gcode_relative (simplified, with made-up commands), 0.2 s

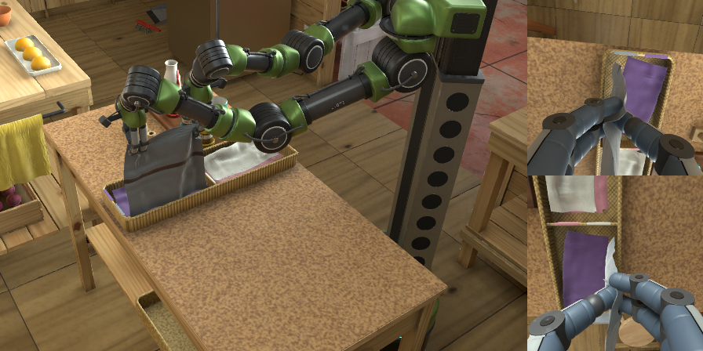R 601 266 255, 1 5 -100, -67 74 3, 0, tips 0 -3 142, 12 3 144, -12 4 145. L 751 377 256, 3 -4 -100, 60 -80 5, 0, tips 0 4 146, 12 -2 147, -12 -5 148. Base. Camera 420 1655 1183, 0 -79 -61, -100 -3 3

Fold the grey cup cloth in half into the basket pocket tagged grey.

T1 G91 G1 X1.9 Y-2.7 Z-6.5
T2 G91 G1 X2.0 Y-3.2 Z-5.9
